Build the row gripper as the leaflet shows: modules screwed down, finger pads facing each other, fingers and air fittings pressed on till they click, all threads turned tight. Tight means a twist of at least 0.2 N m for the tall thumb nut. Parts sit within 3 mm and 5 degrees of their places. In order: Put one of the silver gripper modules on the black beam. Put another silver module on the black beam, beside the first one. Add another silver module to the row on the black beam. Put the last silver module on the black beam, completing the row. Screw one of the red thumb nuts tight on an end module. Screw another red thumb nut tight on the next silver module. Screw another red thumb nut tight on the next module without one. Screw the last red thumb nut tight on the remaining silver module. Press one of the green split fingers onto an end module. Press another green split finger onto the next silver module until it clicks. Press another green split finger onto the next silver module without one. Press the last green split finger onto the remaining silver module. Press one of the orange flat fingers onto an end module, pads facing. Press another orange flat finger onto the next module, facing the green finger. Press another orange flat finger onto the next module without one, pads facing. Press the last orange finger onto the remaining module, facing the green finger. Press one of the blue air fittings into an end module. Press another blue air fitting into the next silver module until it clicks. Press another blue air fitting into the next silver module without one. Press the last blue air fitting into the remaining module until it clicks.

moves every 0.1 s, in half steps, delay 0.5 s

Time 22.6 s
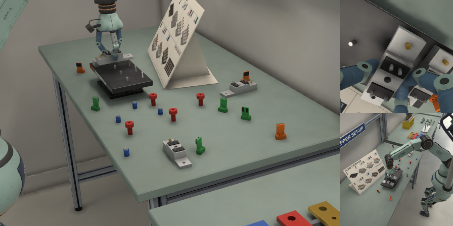C526 R441650690500600496463504593022t500467646i506511641m496511642e403555622

R499508499
R500510500
R500510500
R500510500
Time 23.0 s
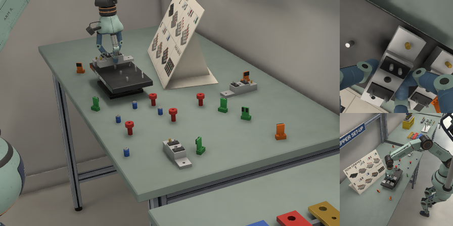C526 R441653690500600496463504593022t500467646i506511641m496511642e403556622

R500508500
R500508500
hold
hold
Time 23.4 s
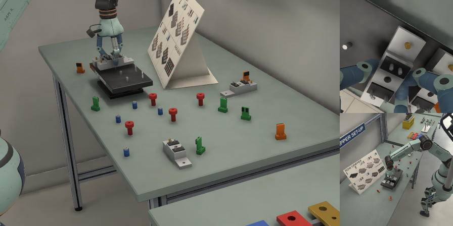C526 R441655690500600496463504593022t500467646i506511641m496511642e404556623

hold
Rt500518494i488489491m513488490
Rt500499500i499500500m501500500
Rt500498500i502501500m498501500
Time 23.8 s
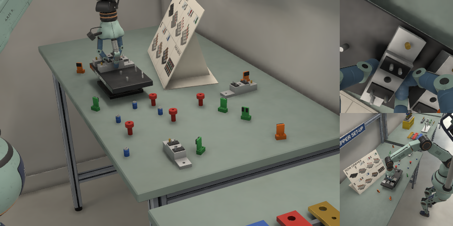C526 R441657690500600496463504593022t500467646i506511641m496511642e404557623

Rt500496500i503502500m497502500
Rt500491500i515507502m485506502
Rt500490500i518507504m479509503
Rt500495500i519505504m478506503
Rt500503500i513502503m485503502
Rt500507500m492500501
Rt500506500i504500501
